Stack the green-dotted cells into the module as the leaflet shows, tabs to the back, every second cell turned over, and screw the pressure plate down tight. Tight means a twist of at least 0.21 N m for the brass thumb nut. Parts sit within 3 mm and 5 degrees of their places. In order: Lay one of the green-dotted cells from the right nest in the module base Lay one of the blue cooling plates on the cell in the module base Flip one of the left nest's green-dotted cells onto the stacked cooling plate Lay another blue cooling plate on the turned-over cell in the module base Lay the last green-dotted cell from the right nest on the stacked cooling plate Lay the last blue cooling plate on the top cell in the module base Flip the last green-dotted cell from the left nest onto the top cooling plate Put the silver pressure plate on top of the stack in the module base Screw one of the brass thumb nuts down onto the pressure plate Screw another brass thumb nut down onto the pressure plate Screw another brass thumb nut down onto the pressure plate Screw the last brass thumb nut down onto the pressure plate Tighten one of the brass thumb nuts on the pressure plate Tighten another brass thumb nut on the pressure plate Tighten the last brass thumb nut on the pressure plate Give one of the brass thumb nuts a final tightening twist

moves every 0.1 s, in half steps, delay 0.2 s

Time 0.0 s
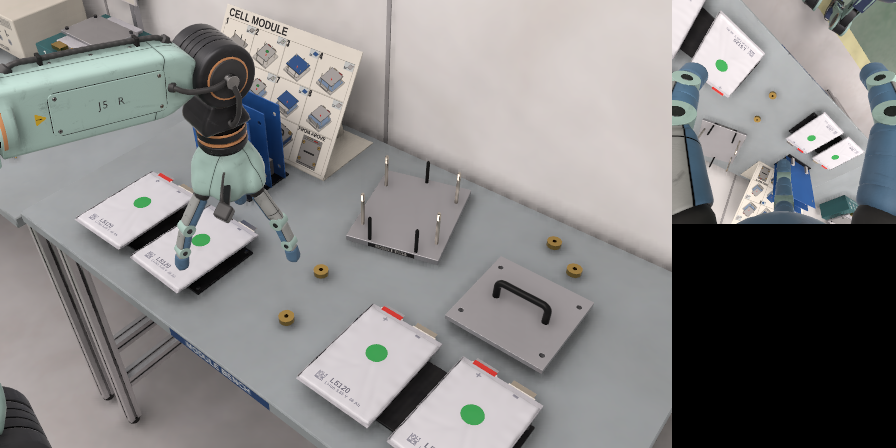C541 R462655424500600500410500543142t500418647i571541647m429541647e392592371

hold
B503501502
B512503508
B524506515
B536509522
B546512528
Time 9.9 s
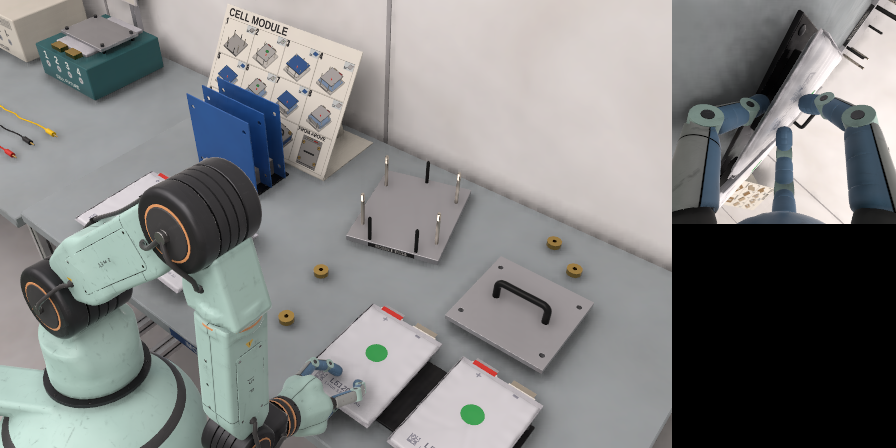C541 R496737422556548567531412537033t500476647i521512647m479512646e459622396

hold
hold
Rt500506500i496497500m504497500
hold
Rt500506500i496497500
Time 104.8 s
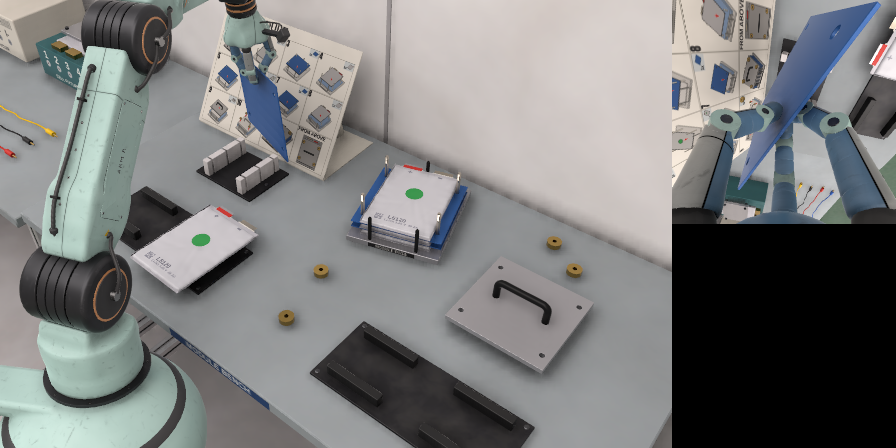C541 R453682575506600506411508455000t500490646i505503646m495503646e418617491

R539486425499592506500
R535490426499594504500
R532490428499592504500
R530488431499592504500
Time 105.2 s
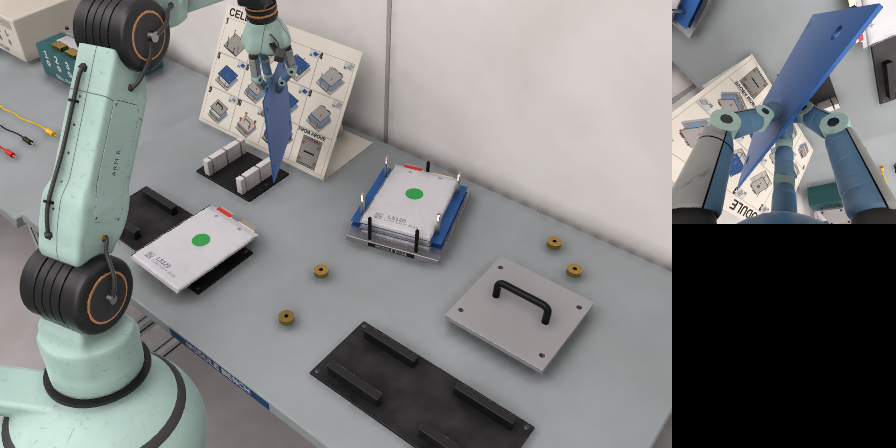C541 R464679556504600502405503532000t500490646i505503645m495503646e420608479

R530490431499592504500
R528490429500592502500
R529490427500592502500
R529490427498592502500
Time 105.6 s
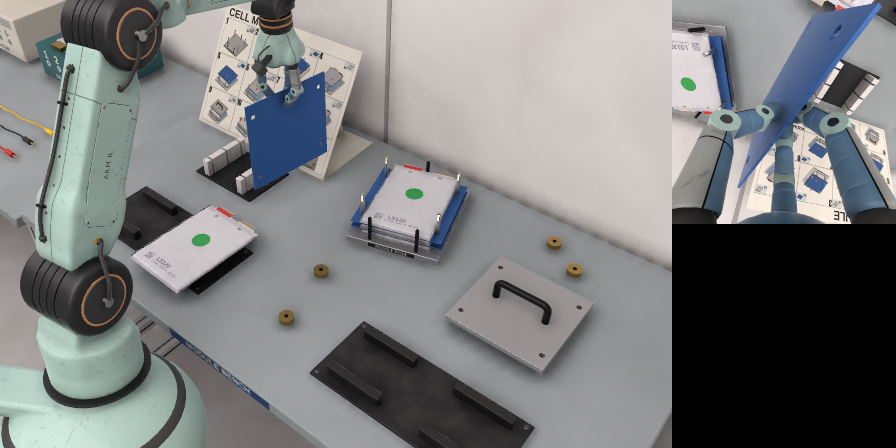C541 R470677541502600500448501586000t500490646i505503645m495503646e419603470

R531490427498592502500
R531490425500592502500
R532488418500592500500
R532488418500588498500
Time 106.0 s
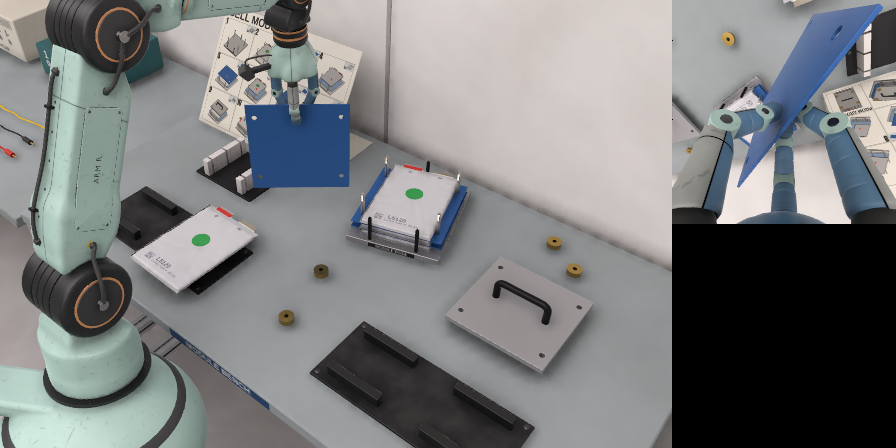C541 R477675524500600500517500599000t500490646i505503645m495503646e418599462

R533488426503576493500
R533490436506560485500
R530492457510538472500
R525496480514518461500
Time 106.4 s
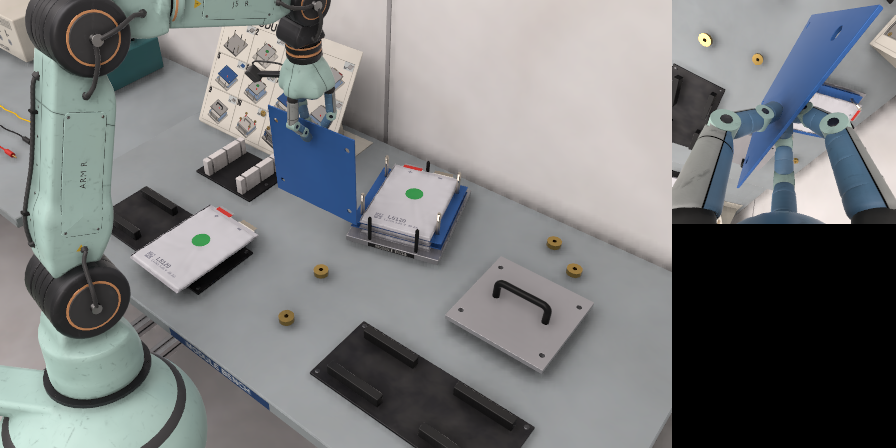C541 R485673508506600502568494573000t500490646i505503645m495503646e413596454

R522500497518514461500
R521502505521516463500
R520504509526522468500
R518506509532526471500
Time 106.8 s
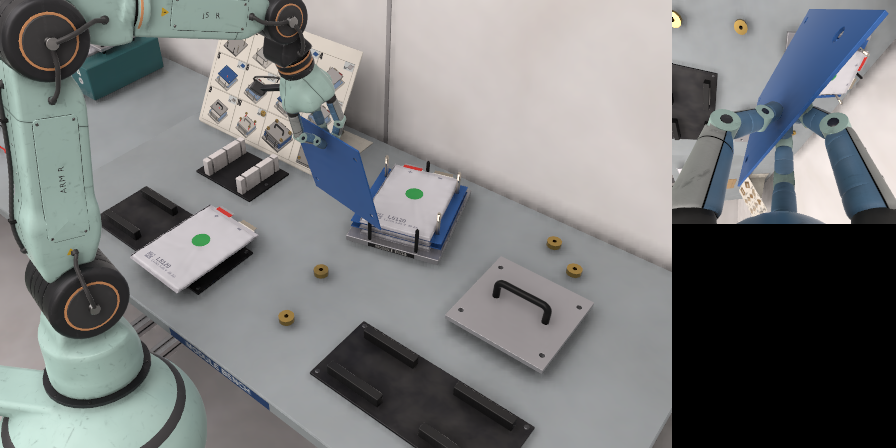C541 R491673505533593512573466560000t500490646i505503645m495503646e403593446

R522510509534520471500
R526514512534508469500
R532522513531492463500
R539528514528482457500
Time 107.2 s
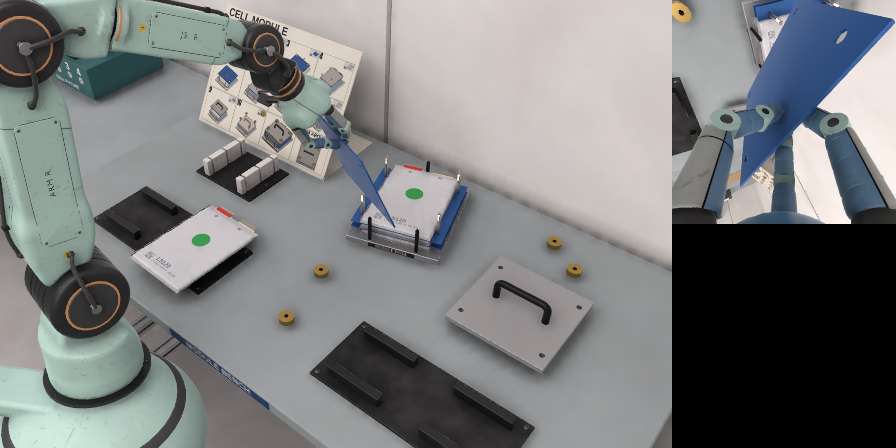C541 R497676508555579527570439537000t500491646i505504646m495503646e398592443

R541534516528476457500
R543538516530474457500
R546542513530472457500
R547548515533468461500
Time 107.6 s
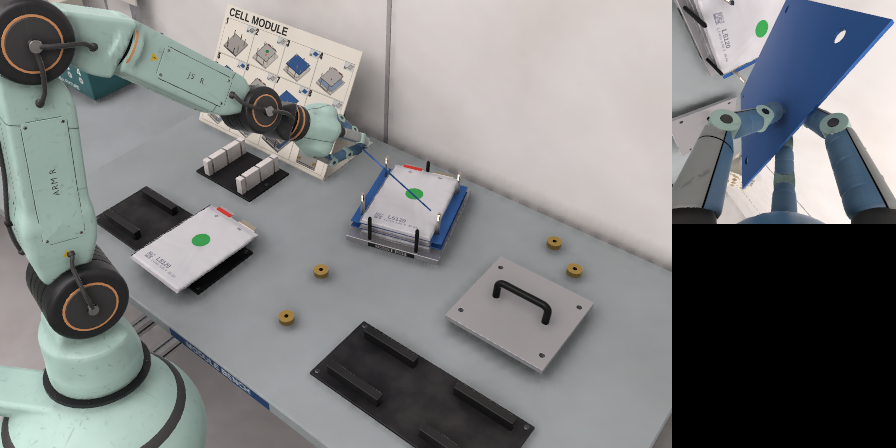C541 R506682512569551551542414529000t500491645i505504646m495504646e406593448

R547554515533466465500
R545560516535466466500
R543570514538466468500
R538578512538466470500
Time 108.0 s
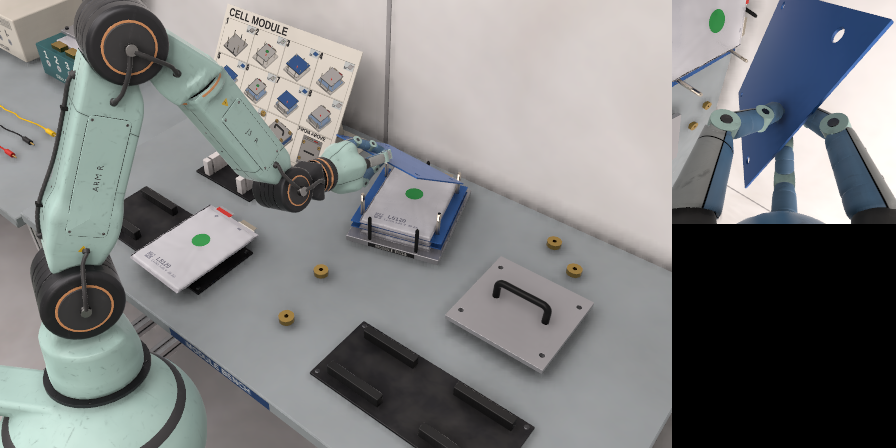C541 R515691515565523573516403516000t500491645i505504646m495504646e427600457

R532578509537468474500
R526570508535474479500
R517554506528482484500
R509534503517488489500
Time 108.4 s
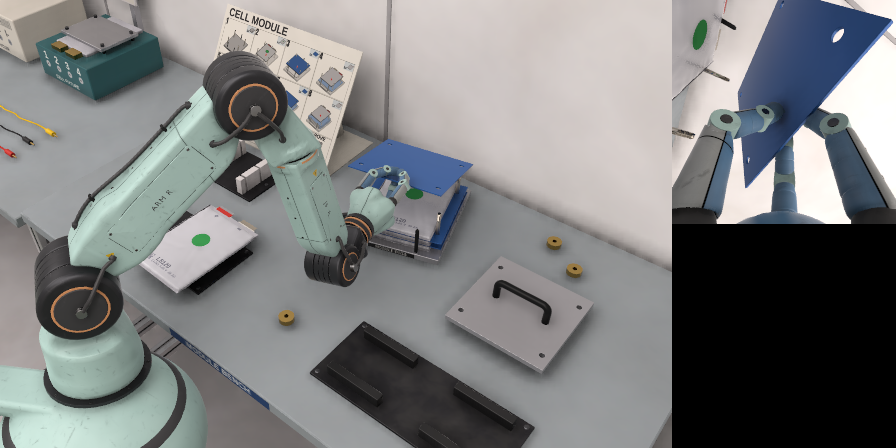C541 R523708518545487588495401488000t500491645i505504646m495504646e468633464

R502514502
R500504500504498497500
hold
hold
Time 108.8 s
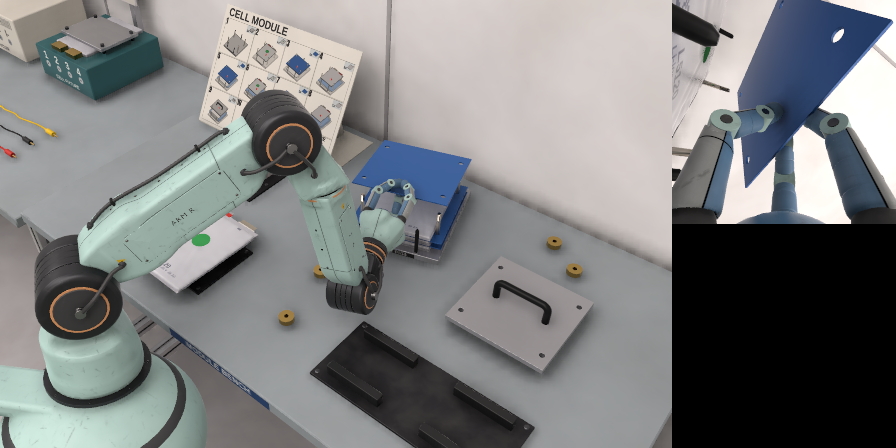C541 R524712518539478589491402480000t500491645i505504646m495504646e474643465

R498506500502502498500
R496514501500504498500
R496518503
R496516503500502498500
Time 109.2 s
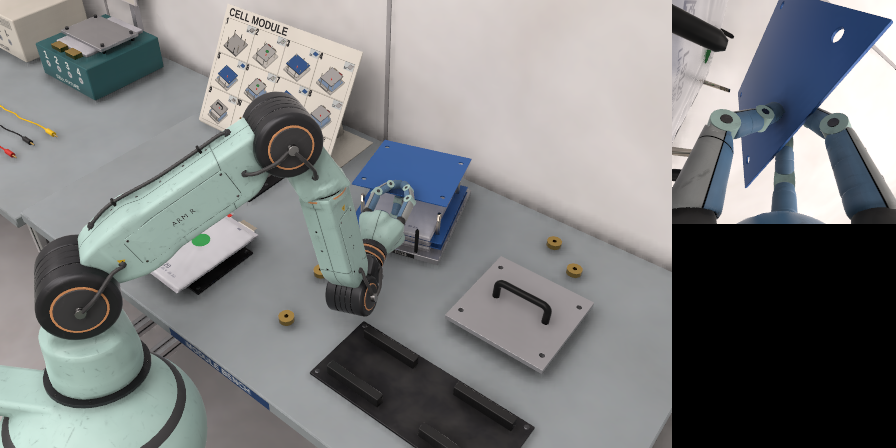C541 R524714518540478589491402481000t500491645i505504646m495504646e475644465

R498512502502502498500
R500510500502502500500
R500510500
R498510500
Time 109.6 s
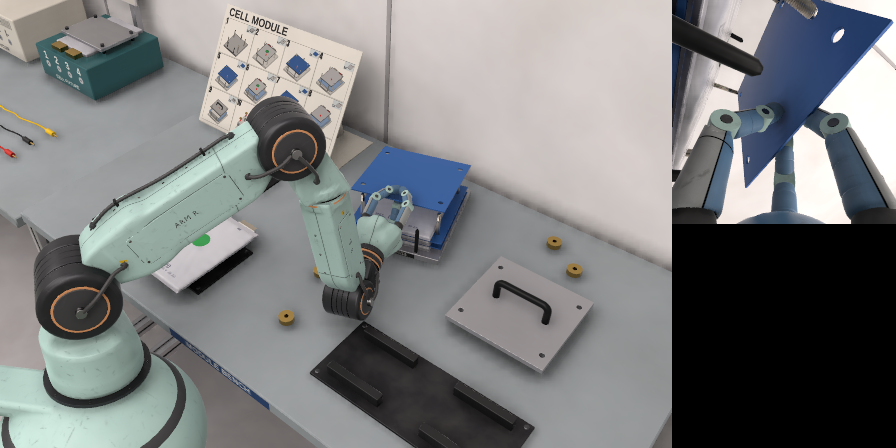C541 R524717519541478588490402481000t500491645i505504646m495504646e476647466

R498506498
R500504498
R499506496498500500500
R499506496494500503500
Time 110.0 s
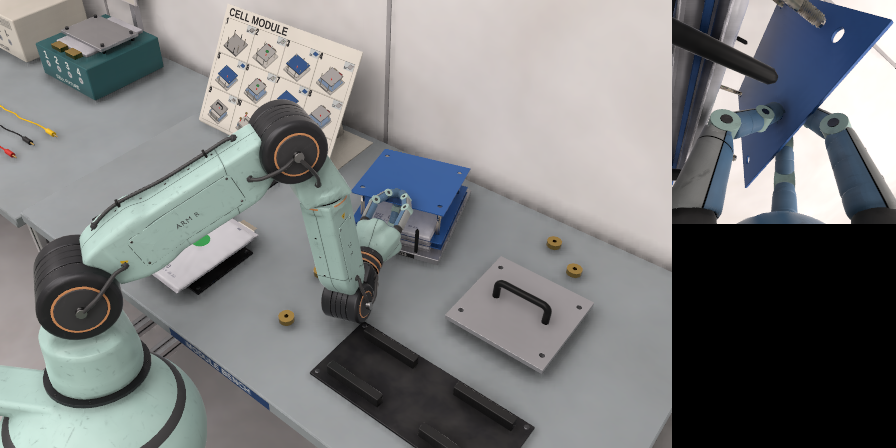C541 R524719519542479588490402481000t500491645i505504646m495504646e476648467

R499506496487500506500
R499506496481500509500
R500504498479500509500
R498504498479500509500
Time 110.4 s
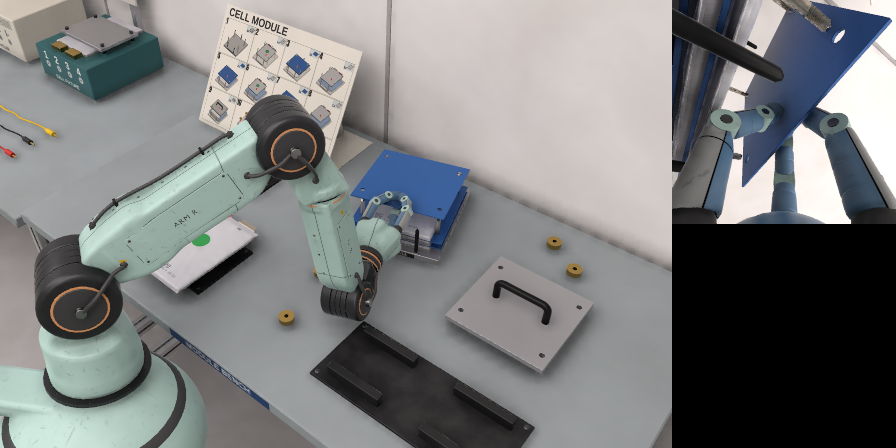C541 R524720518542490590494401491000t500491645i504504646m495504646e474643465

R499508496483500507500
R499510496487500506500
R499510496490500503500i473483476
R500508498494500503500
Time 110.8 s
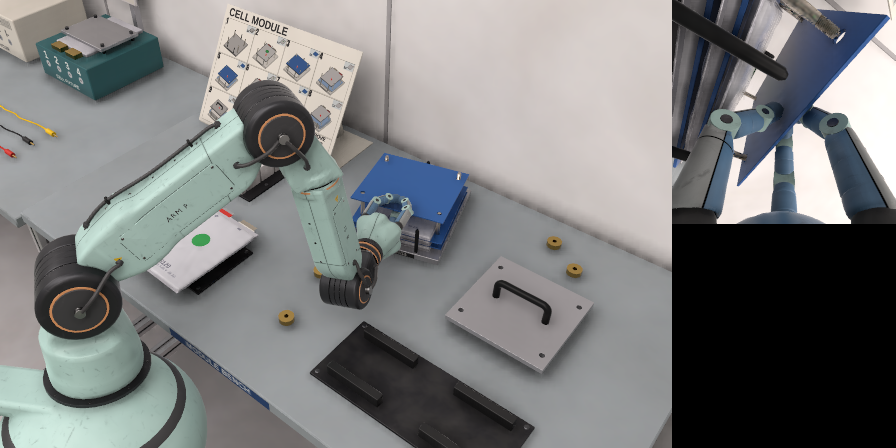C541 R524723518542504591500400504000t500490646i504503646m495503646e471638464

R500506498496500503500
R500504498
hold
hold
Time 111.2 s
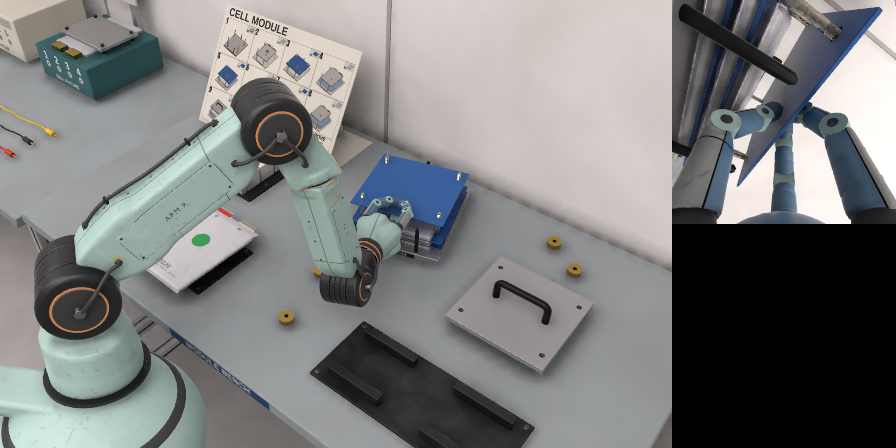C541 R524724518542507591501400507000t500490646i504503646m495503646e471637464

R500506498492500503500
R500510498487500506500
R500512498483500507500
R500514498479500509500
R500512500479502509500
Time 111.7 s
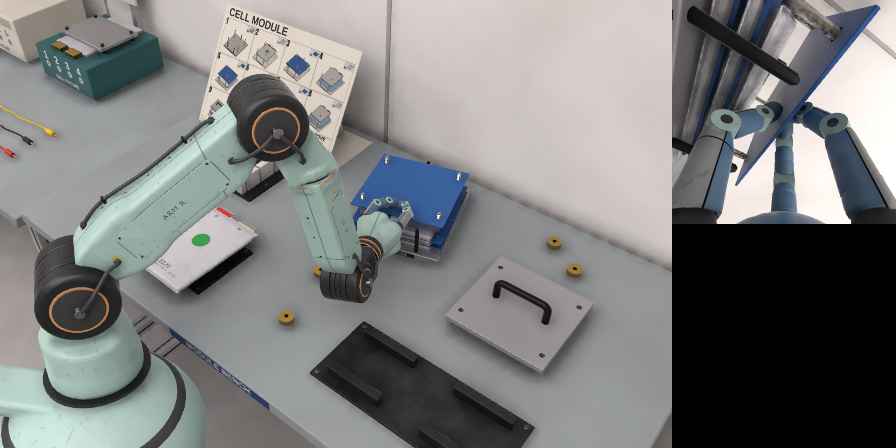C541 R524725518542514590504401513000t500490646i504504646m495504646e469633463

R502512502479502509500t500523485
R503510504481500509500
R505512503483500509500
R505512505487500508500
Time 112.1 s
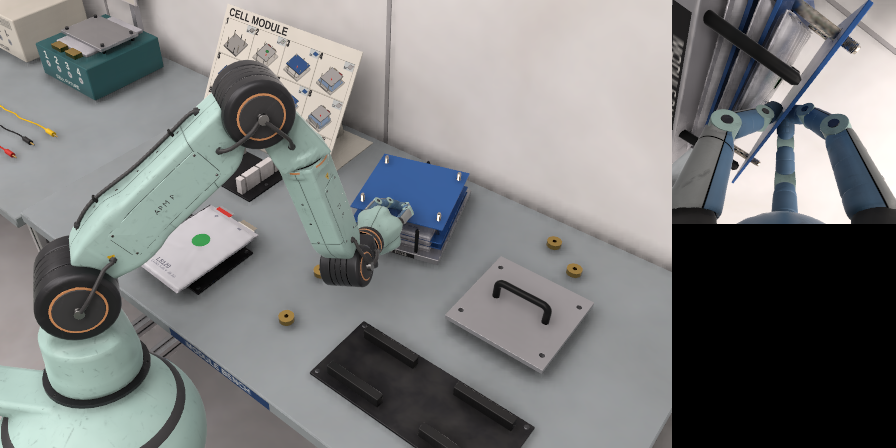C541 R524726518541528587509404527000t500490646i504506646m495506646e464628463

R503512506491500505500
R501514506
R498506500
hold
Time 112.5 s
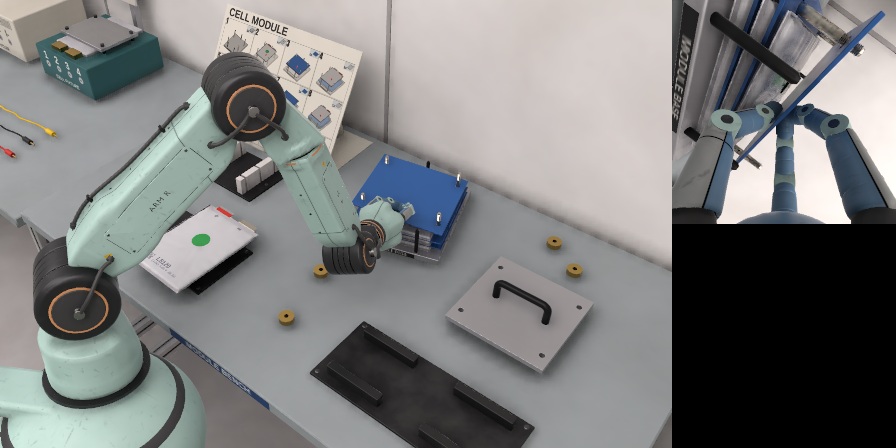C541 R524727519540536585513407533000t500490646i504505646m494505646e463626463

R500506498
hold
R500506500
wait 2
R500502500496500503500t500512494i485490490m515490490
R500500500t500501500i499500500m501500500
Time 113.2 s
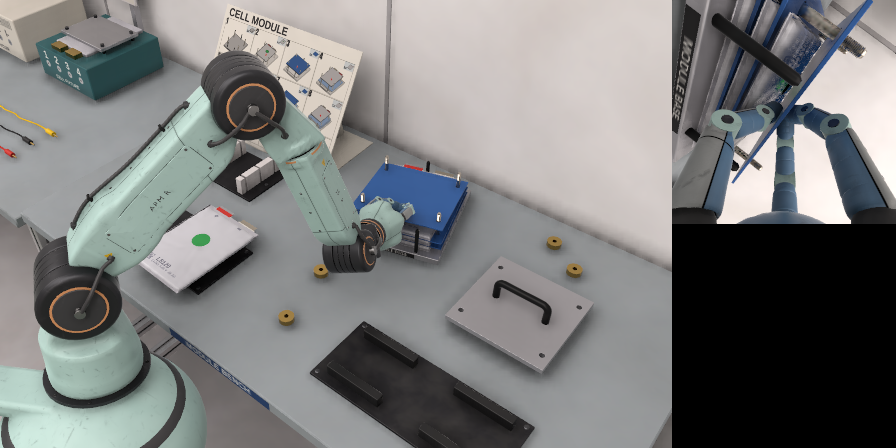C541 R524727519540536584513407534000t500490646i504505646m494505646e463626463

R497500492t500498500i502501500m498501500
R493500483500500500500t500497500i503502500m497502500
R488498472t500497499
R484498462
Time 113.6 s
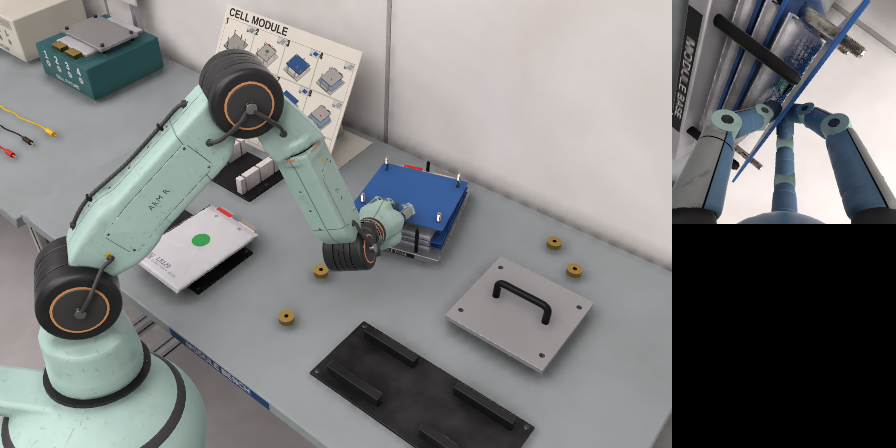C541 R523727518539538584514407535004t500488647i506506647m492506647e462625462

R481492454
R476486447t500502499
R474468445t500503500i502501500m498501500
R476456447t500502500i503500500m498500500
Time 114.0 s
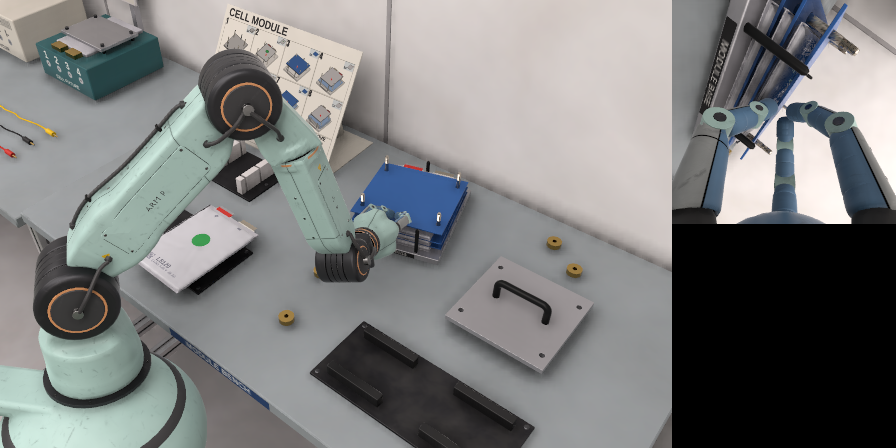C541 R520726510540538584514407535009t500485647i508507646m491507646e462623459

R484458462t500501500i503500500m498500500
R492470477
R499486490t500499500i502500500
R500496498
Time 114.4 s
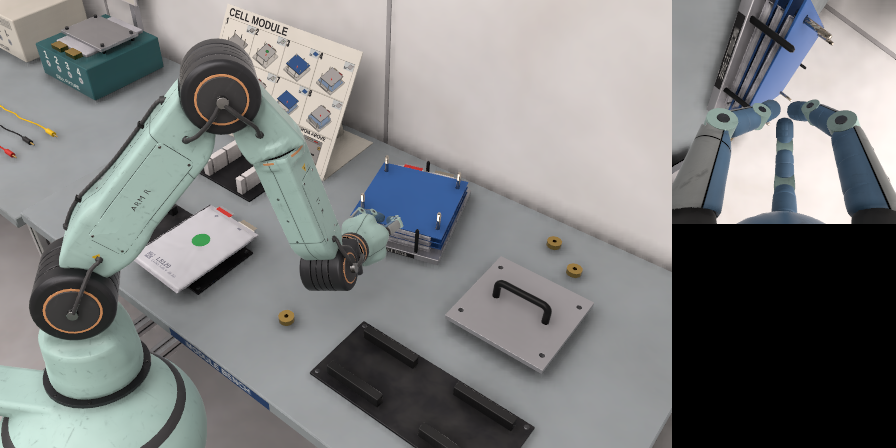C541 R515718499540538584514407535009t500487646i510507646m489507646e455614451

hold
hold
B499500500
B497496500
B492490500
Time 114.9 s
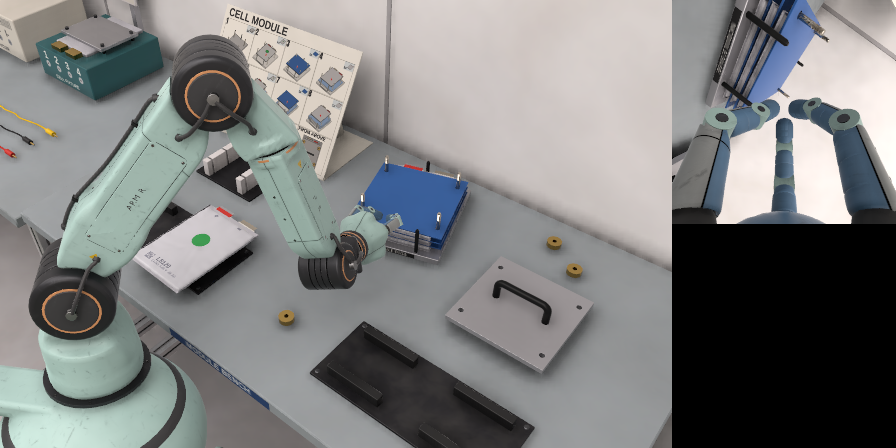C541 R515716498539538584514407535011t500486646i512507646m489507646e455614451

B486483500
B481477500
R501500496 B478472500
B476469500
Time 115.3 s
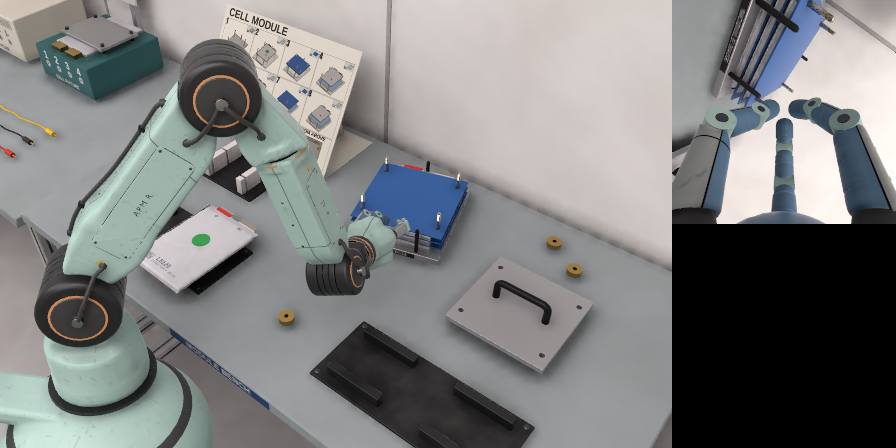C541 R520716492539538584514407535011t500486646i512507646m489507646e461614444

B474467500
B473467500
B475469501
B478472501
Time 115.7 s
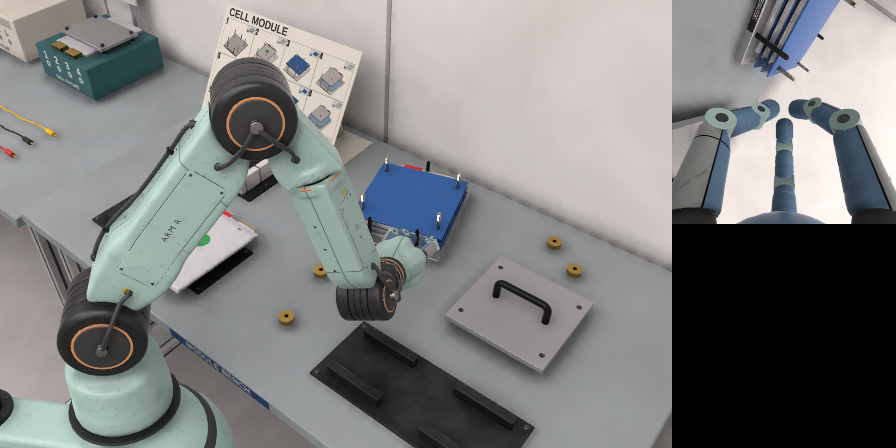C541 R531716480539538584514407535011t500486646i512507646m489507646e470614434

B482477500
B486482500
B491489500
hold
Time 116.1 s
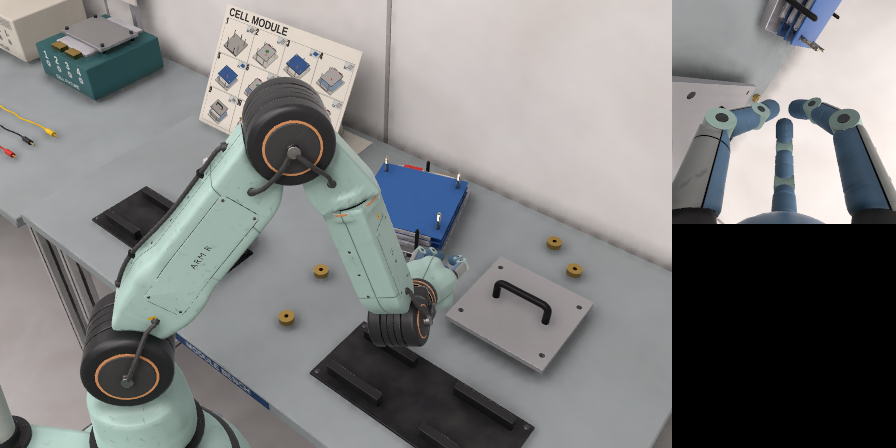C541 R542716468539538584514407535011t500486646i512507646m489507646e482614421

hold
hold
hold
hold
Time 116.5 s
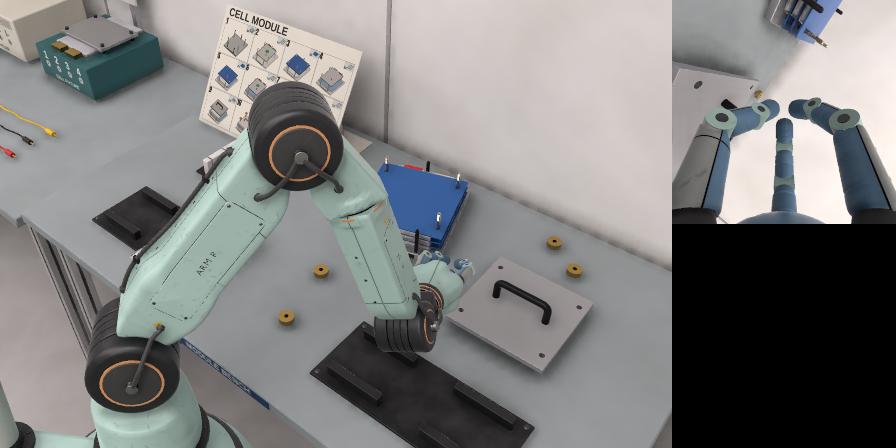C541 R543716468539538584514407535011t500486646i512507646m489507646e483614420

hold
hold
R470496502490498500500t500494500i505503500m494503500
R436490508480494501500t500488500i511506500m489506500
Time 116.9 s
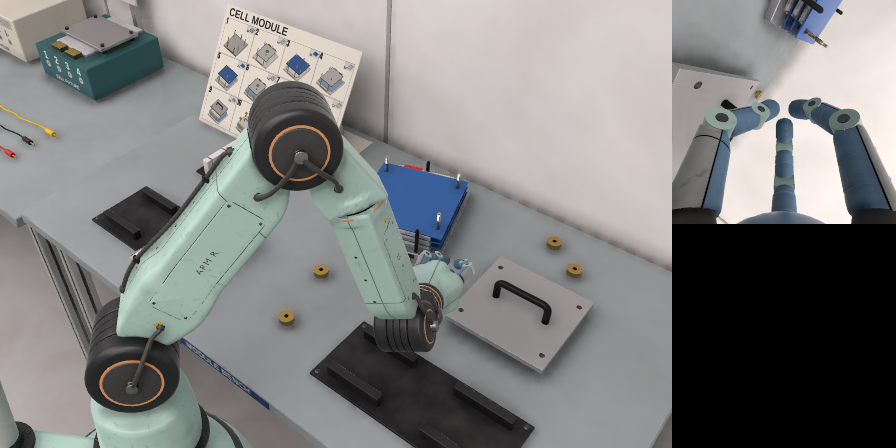C541 R543716467539538584514407535011t500486646i512507646m489507646e483614420

R409486512467488499500
R397488515459484494500m493504500
R395492526450478487500
R398496537445472482500
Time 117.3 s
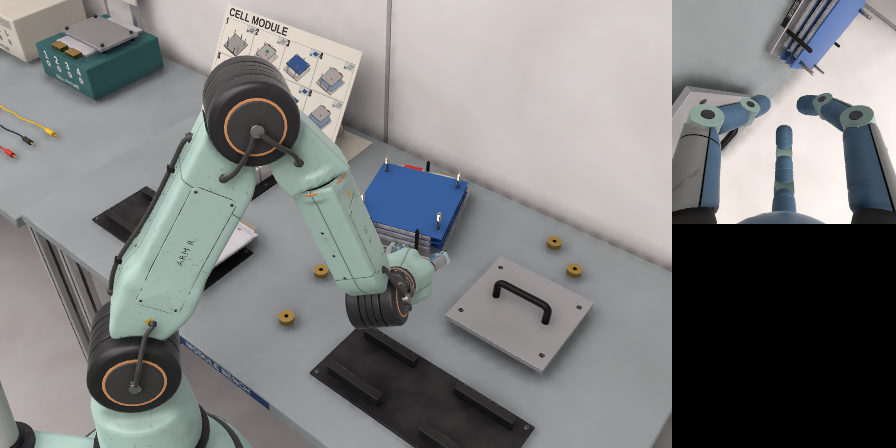C541 R524715470534555576508418556034t500475646i521512646m479512646e464602422

R400498545442468478500
R402498547444466474500
R400500545445464470500
R391504541447464470500
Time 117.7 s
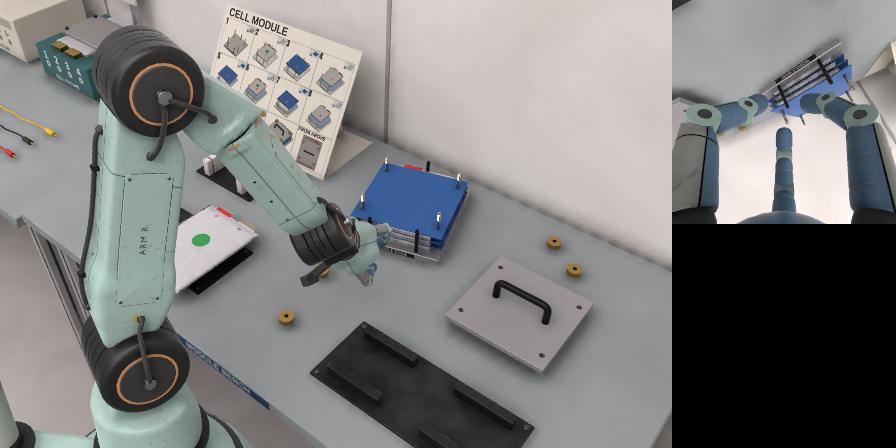C541 R505715477530576558485444581036t500474646i523513646m478513646e444596422

R386508533451464469500
R385510527455462466500
R384510523458458464500
R385510517460454464500
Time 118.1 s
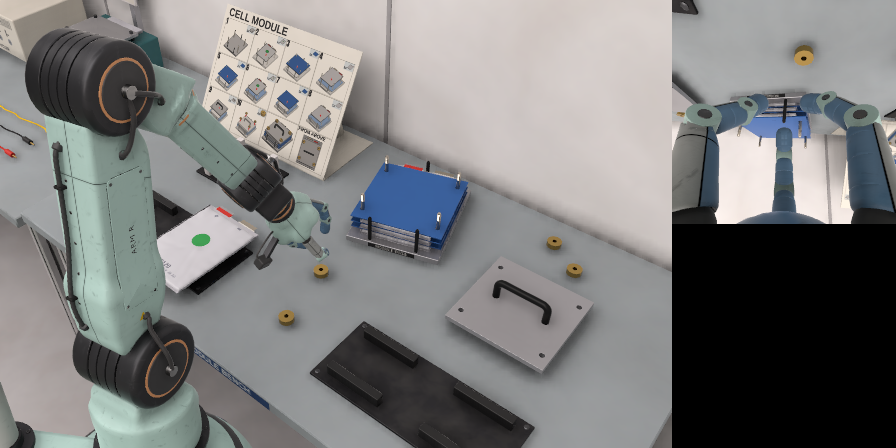C541 R478715486540586533448492585036t500474646i523513646m478513646e430593417

R386510511464452461500
R386508507465452459500
R387510503469450456500
R391512498473448454500
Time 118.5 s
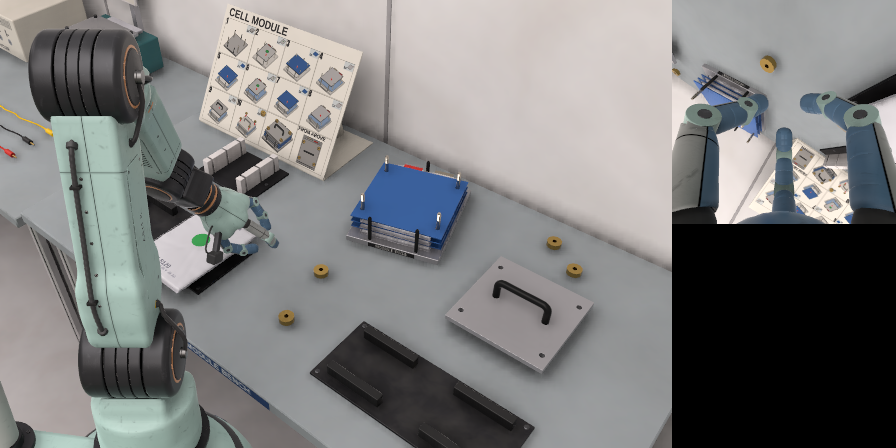C541 R456716488554580526428527563036t500474646i523513646m478513646e428594421

R394512494478448451500
R397512489482448450500
R396514483484448448500
R402518480488450447500
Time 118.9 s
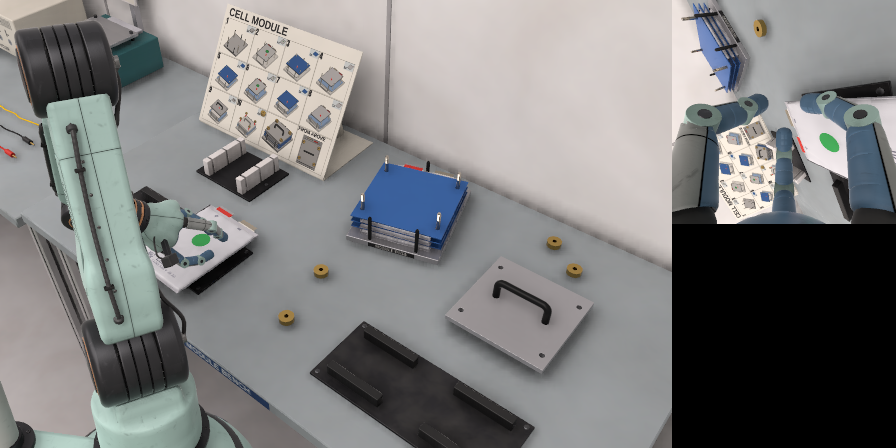C541 R429717488570560539429568521036t500474646i523513646m478513646e412601437

R411524473490450447500
R420532467492452447500
R432548466492456449500
R445562472491464455500
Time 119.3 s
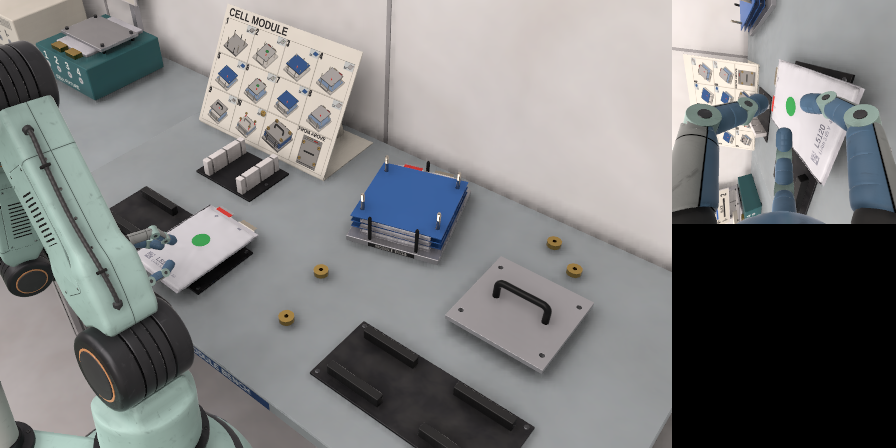C541 R409721483570535563460592493036t500474646i523513646m478513646e384614444

R454572489493478469500
R464570505498494484500
R480556513
R488536512500502500500
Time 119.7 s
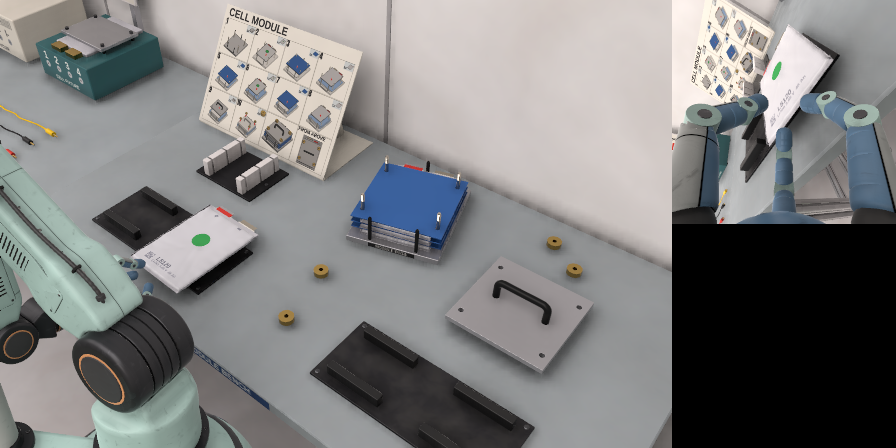C541 R398735480565521573486598484036t500474646i523513646m478513646e362636446

R495518507500502502500
hold
hold
hold
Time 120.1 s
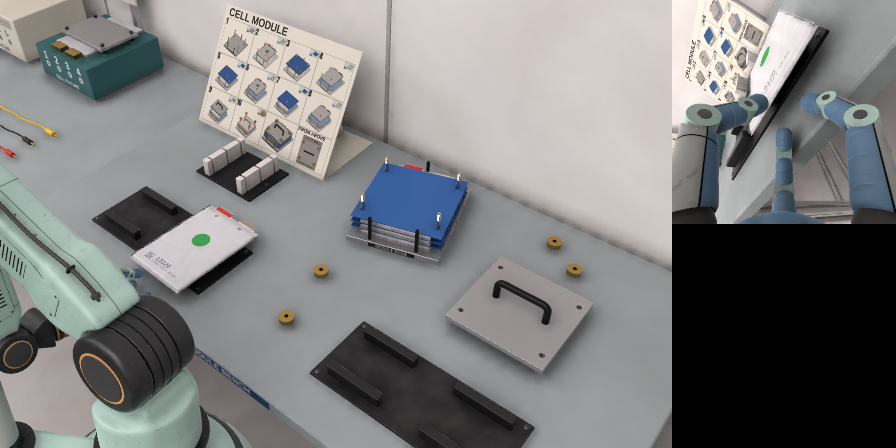C541 R397740482566520572486598485036t500474646i523513646m478513646e359641449

hold
hold
R498500502
hold
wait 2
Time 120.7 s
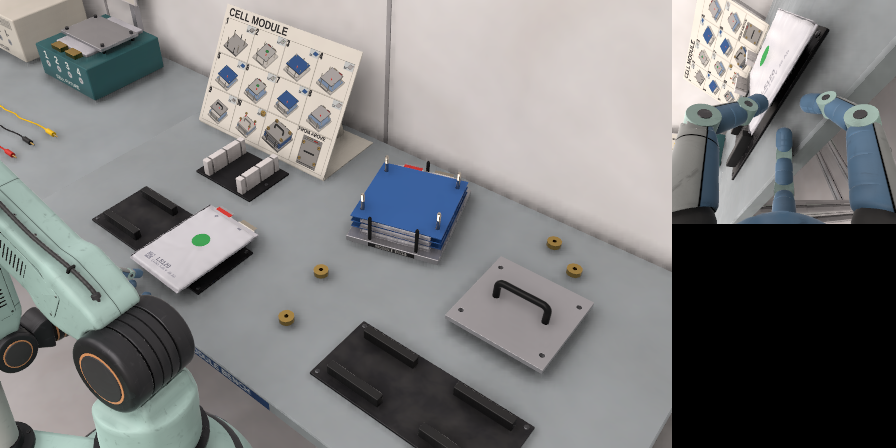C541 R397740482566521572486598485036t500474646i523513646m478513646e360641449

R514498510
R530498522
R537500531
R538500535
R536500535
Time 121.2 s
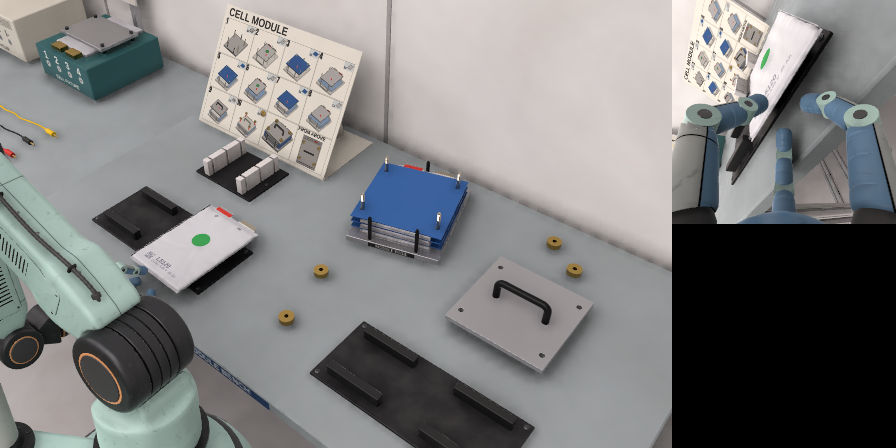C541 R401740485566521572486598485036t500474646i523513646m478513646e364641453

R531500532
R522500525
R515500516
hold
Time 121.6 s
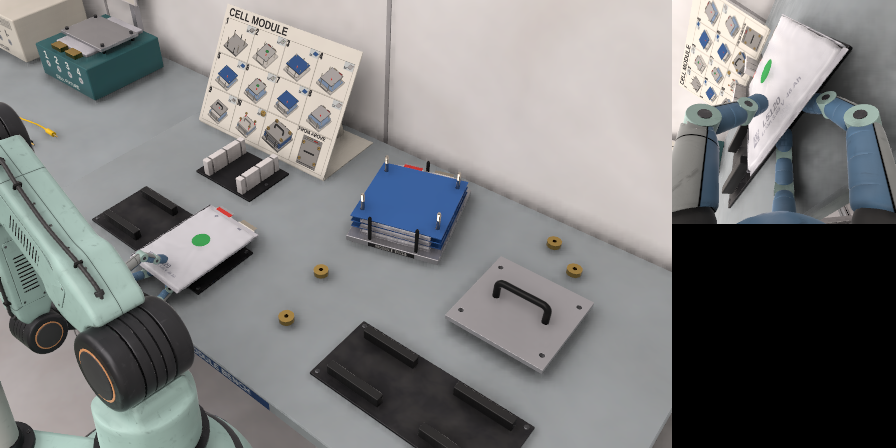C541 R408740493566521572486598485036t500474646i523513646m478513646e370641460

hold
R500500500
hold
Rt500505500i496498500m504498500
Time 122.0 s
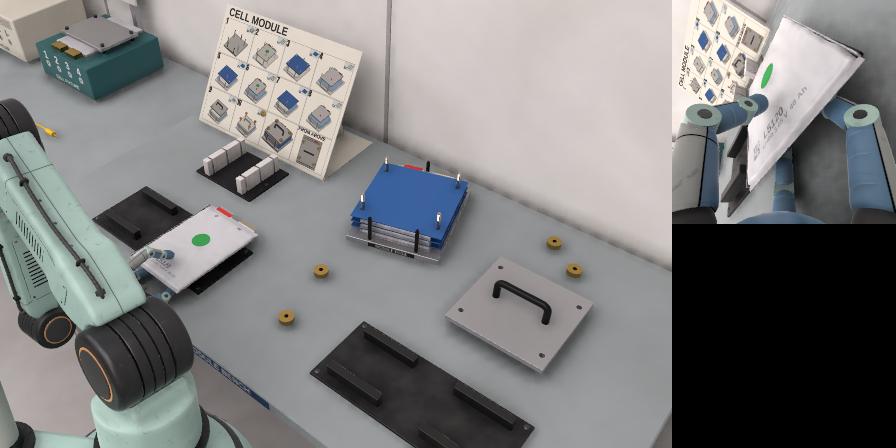C541 R410740494566521572486598485036t500474646i523513646m478513646e371641461

hold
Rt500505500i496498500m504498500
Rt500505500i496498500m504497500
Rt500505500i496498500m504497500
Rt500505500i496498500m504497500
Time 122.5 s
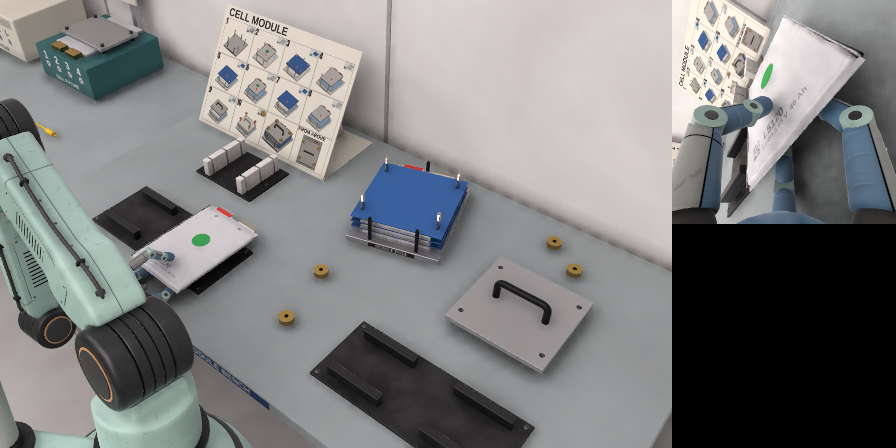C541 R410740494566521572486598485025t500480646i518511646m482511646e371641461

Rt500502500i496497500m504498500
Rt500499500i496497500m504498500
Ri496497500m505497500
Ri495497500m505497500
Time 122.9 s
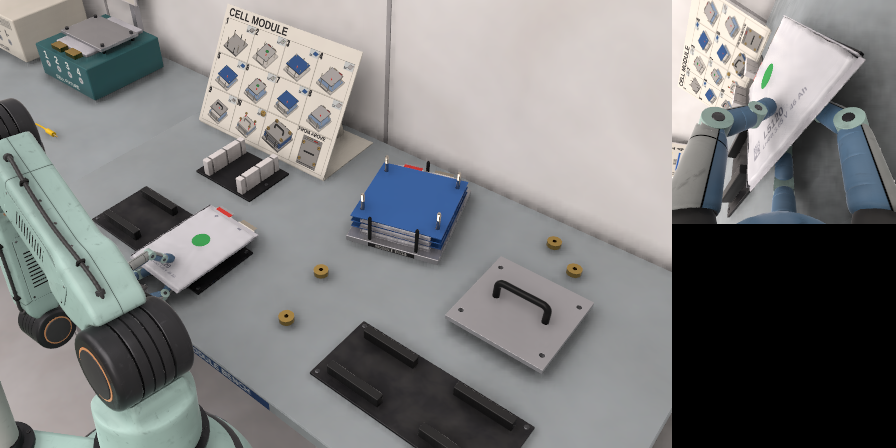C541 R410740494566521572486598485018t500483647i514508647m486508647e371641461

Ri495497500m505497500
Ri495496499m506496499
Ri494496499m506496499
R500498500i494495499m506495499
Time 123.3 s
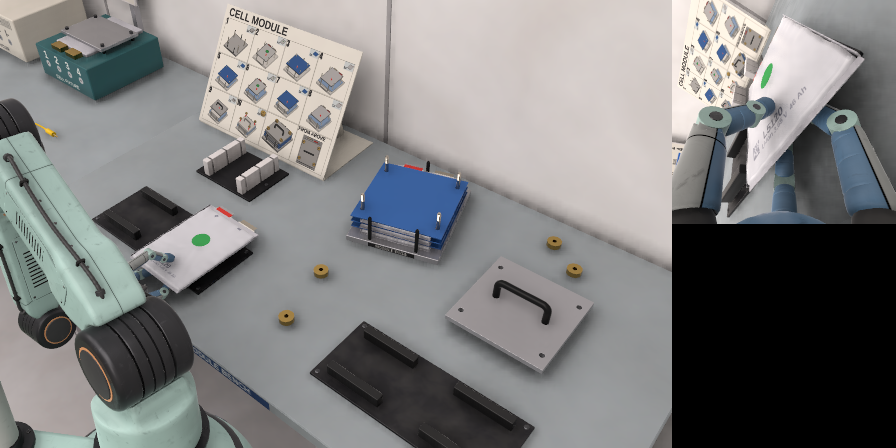C541 R410740494566521572486598485014t500482647i511507648m489507648e371641461

R500490500i494495499
R500478502t500506498i492494495m508493495
R500460502t500515493i482488486m519487486
R502444502t500523487i473483475m528482475
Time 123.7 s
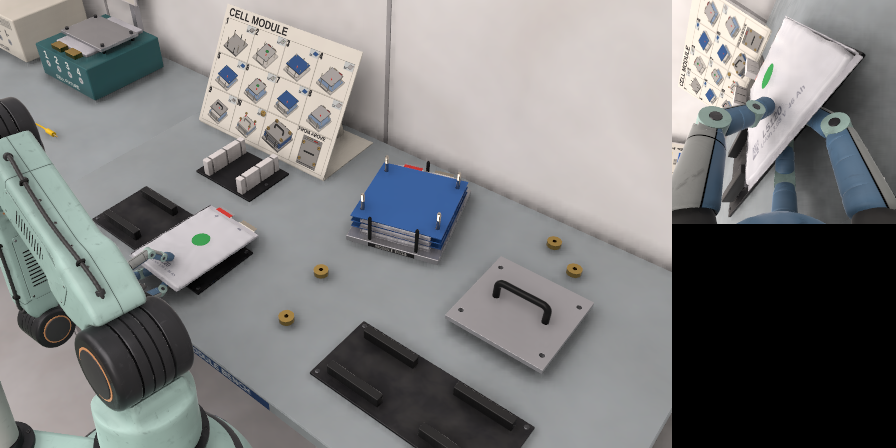C541 R409739494566521572486598485009t500481647i508506649m493506649e372640461

R503430504498500502500t500524485i472482474m529482473
R503420504495500505500t500525485i473483476m528482474
R505410503489500510500i473483476
R509404503482500515500
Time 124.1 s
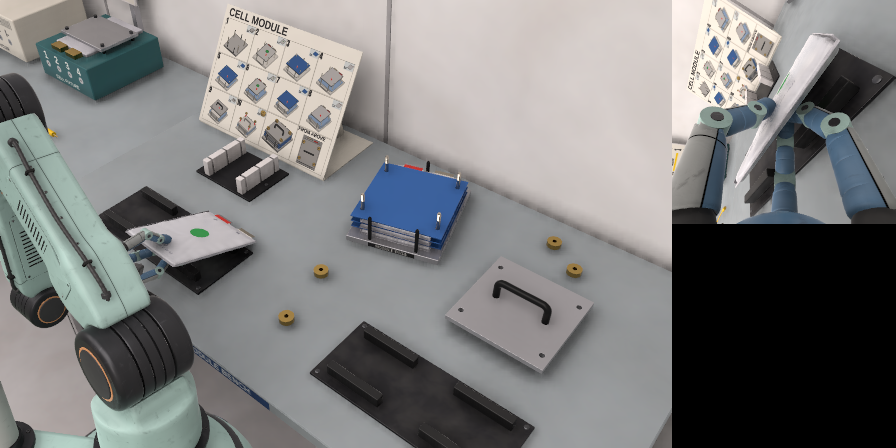C541 R410724495565525572483597482005t500482647i505505646m495505646e382622453

R515398506475500522500t500526485
R522396509470502527500
R526402510466502531500
R528412512465500534500
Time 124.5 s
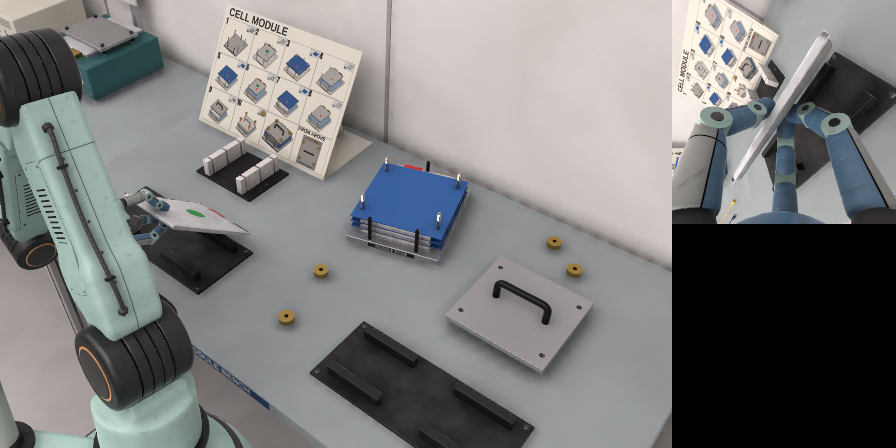C541 R413703496559549564467587463005t500482647i505505646m495505646e412598430

R530424514463498534500m528481475
R535432517461498534500
R537442519462498532500
R539450520462500532500
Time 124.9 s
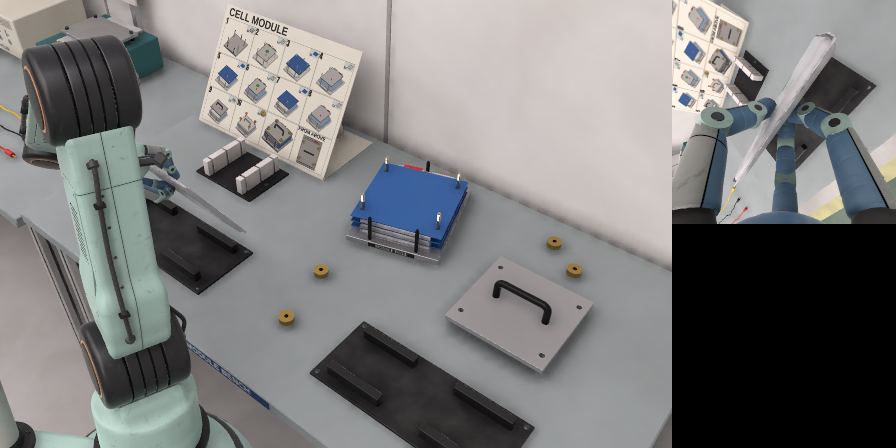C541 R420688499541580544446560441005t500483647i505505646m495505646e431592407

R544456522461500534500
R544460524463498534500
R542466522466498531500
R535474519470498527500
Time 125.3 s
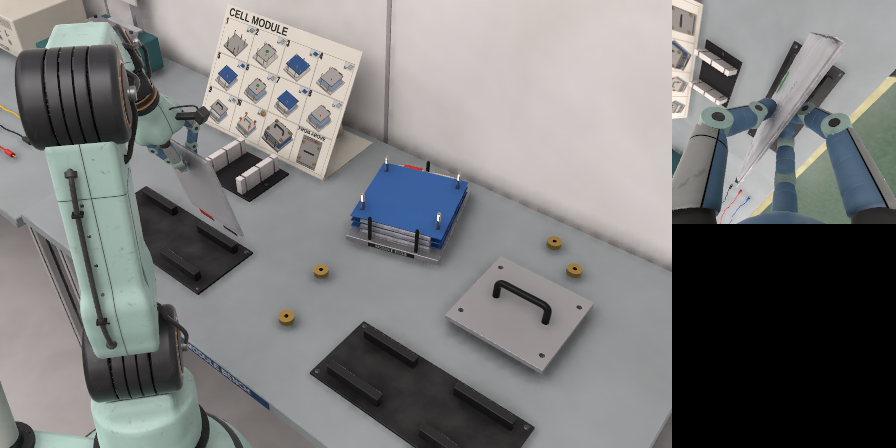C541 R429679503516597518435524428004t500484647i505505646m495505647e429592409

R526482514479498519500
R517490508488500512500
R509494503495500505500
hold
